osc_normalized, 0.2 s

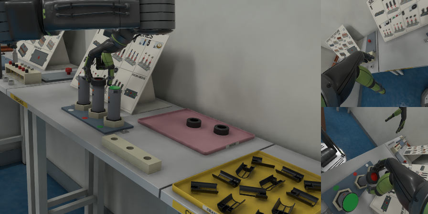R 418 -195 128, 0 -1 -100, -2 100 -1, 55, tips 15 12 124, 23 81 125, 6 82 126, -10 40 66, -22 39 59. L 391 216 181, 0 -1 -100, -100 0 0, 96, tips 15 12 123, 21 -106 124, 4 -106 125, -13 -107 122, -28 -104 102. Base. Camera -523 -881 422, 85 42 -31, 46 -88 7

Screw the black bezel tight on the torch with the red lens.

[-0.002, -0.001, 0.000, 0.000, 0.004, 0.589, 0.01, -0.001, 0.024, 0.000, -0.001, -0.012, 0.000, -0.001, -0.011, 0.000, 0.000, 0.000, 0.000, 0.000, 0.000, 0.000, 0.000, 0.000, 0.000, 0.000, 0.000, 0.000, -1.00, 0.000, 0.000, 0.000, 0.000, 0.000, 0.000, 0.000, 0.000, 0.000, 0.000, 0.000, 0.000, 0.000, 0.000, 0.000, 0.000, 0.000, 0.000]
